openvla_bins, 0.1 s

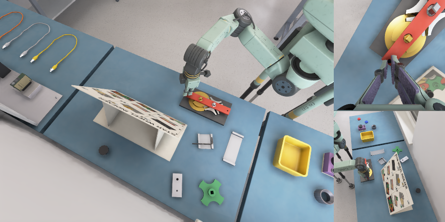R 100 -97 823, -2 41 91, 20 90 -40, 8. Base. Camera 776, 2 -40 -92

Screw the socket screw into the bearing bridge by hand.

128 128 129 128 133 142 12 128 128 128
